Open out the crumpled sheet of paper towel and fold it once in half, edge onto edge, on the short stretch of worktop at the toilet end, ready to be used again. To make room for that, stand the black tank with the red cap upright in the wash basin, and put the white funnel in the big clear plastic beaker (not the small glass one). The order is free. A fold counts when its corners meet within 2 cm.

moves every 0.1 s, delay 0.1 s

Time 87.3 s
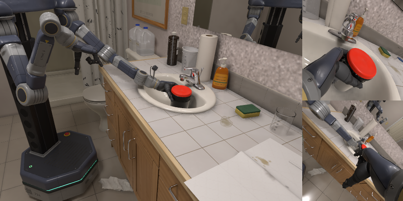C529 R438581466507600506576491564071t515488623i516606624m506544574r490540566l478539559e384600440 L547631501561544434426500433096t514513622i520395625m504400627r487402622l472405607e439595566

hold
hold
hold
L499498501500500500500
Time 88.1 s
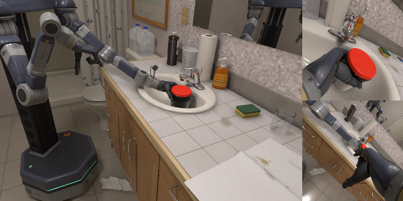C529 R438581466507600506576491564071t515488623i516605624m506544574r490540566l478539559e384600440 L547631501560544433426499433096t512513622i520395625m504400627r487401622l472405607e438595567

Lt500480504i500508503m499510501r500503501
Lt500501500i500501500m500499500r500499500
Lt500501500i500499500m500498500r500498500l500498499
L498499500t501501500i500497499m500497499r500497500l500497499
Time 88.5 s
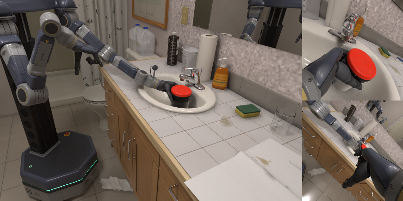C529 R438581466507600506576491564071t515488623i516605624m506544574r490540566l478539559e384600440 L547631501561544433426500433096t511517621i520394624m504399627r487400622l472405607e438595567

Lt501500500i500496498m500496499r500496500l500496498
Lt502505497i501490493m500489494r500487495l501491495
Lt503511493i502484488m500485492r501485493l500481487
Lt504510492i502484486r501486492
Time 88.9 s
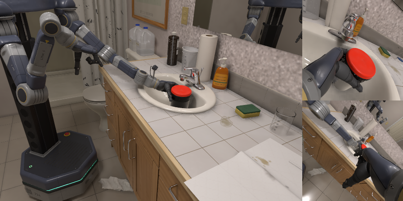C529 R438581466507600506576491564071t515488623i516605624m506544574r490540566l478539559e384600440 L547631501561544433426500433096t512522619i520387621m504390623r487391620l473399604e438595567

Lt505508493i501494495m500494496
Lt502505495i500502503
Lt501503495i500505505
Lt496503496
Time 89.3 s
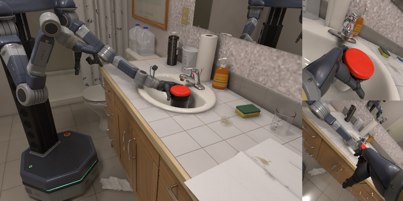C529 R438581466507600506576491564071t515488623i516605624m506544574r490540566l478539559e384600440 L546631501561544433426500433096t516533610i521378614m504381618r488380613l472384594e438595567

Lt496502497
Li500501501
Lt500498503
Lt502493507
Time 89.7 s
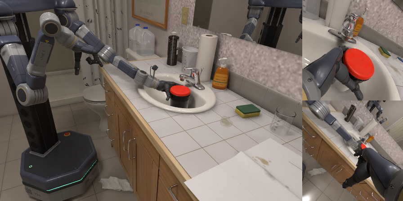C529 R438581466507600506576491564071t515488623i516605624m506544574r490540566l478539559e384600440 L547631501561544434426500433096t512535606i521381616m504381617r488380613l472384594e438595567

Lt502493508
Lt502495505
Lt501496502
hold
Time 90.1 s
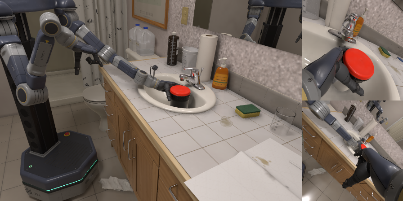C529 R438581466507600506576491564071t515488623i516605624m506544574r490540566l478539559e384600440 L547631501560544434426500433096t514527615i521381616m504381617r488380613l472384594e438595567

hold
R497510503499496500500t500511501i499494501e491505498 L494498508500499499500
R496522505498492500500t500516501i499489501e481509497 L488497516
R494532506498489500500t500514501i500488501e473512496 L481491520
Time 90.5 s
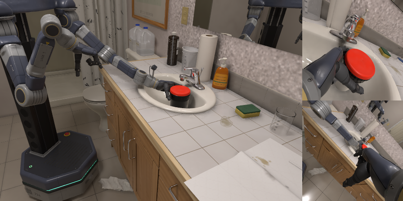C529 R438584466506600505573492568063t515495624i515601625m506544574r490540566l478539559e382601440 L545631503561544434427500432096t515525615i521381616m504381617r488380613l472384594e438596568

R492540507497485500500t500512500i500487500e467513495 L475483519
R491546508497483500500t500513500i500487500e467512496 L474474515
R492548509497483500500t500513500i500488500e472514505 L476464510
R492548509497483500500t500511500i500487500e479516514 L478457506
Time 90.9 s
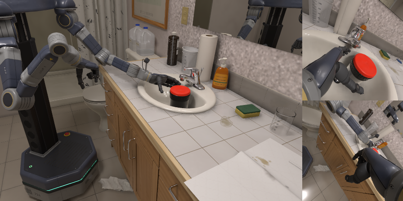C529 R435603469505600502556495583037t515512625i515584625m506544574r490540566l478539559e369606438 L535622510562543434427500432096t515525615i521381616m504381617r488380613l472384594e430604580

R492548510497483500500t500509500i500488500e482515518 L478455503500502500500t500498502i500505503m500504503r500504503l500504503
R492547513497482499500t500508500i500490500 L472458499500504500500t500489507i500513508m500512508r500511507l500511508
R493546516497482499500t500505499i501494499m500500499r500500499 L465464495501506500500t500489507m500512507r500512507l500511508
R494544522497483499500t500501500i500498500m499500500r500501500 L458473492501508500500t500491505i500514506m500513505r500512505l500511507e492505510
